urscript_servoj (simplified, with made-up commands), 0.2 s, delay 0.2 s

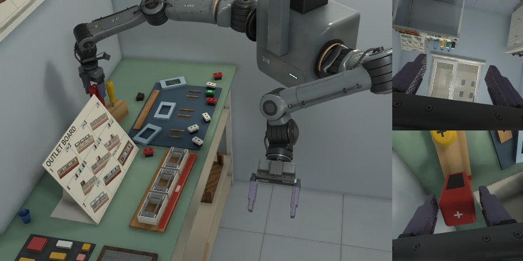R joints 95 55 -126 39 -70 26 55, 497 -669 197, 1 0 -100, -39 92 -1, 66. L joints 143 47 -147 129 -80 -39 -156, 511 431 420, 66 56 -50, -64 77 0, 94. Torso joints 604. Base. Camera 1136 1103 1403, -42 -66 -62, -81 58 -7
right: servoj([1.6585, 0.9642, -2.2057, 0.6875, -1.2173, 0.4605, 0.9648])
right: rq_move(75)
left: servoj([2.4903, 0.8141, -2.5721, 2.2510, -1.4036, -0.6816, -2.7164])
left: rq_move(0)
set_torso([0.604])
set_base([0.000, 0.000, 0.0000])

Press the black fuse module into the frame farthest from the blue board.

right: servoj([1.8013, 0.9923, -2.2198, 0.7162, -1.3489, 0.4266, 0.8785])
right: rq_move(105)
left: servoj([2.4911, 0.8144, -2.5722, 2.2512, -1.4041, -0.6812, -2.7167])
set_base([0.000, 0.000, 0.0001])
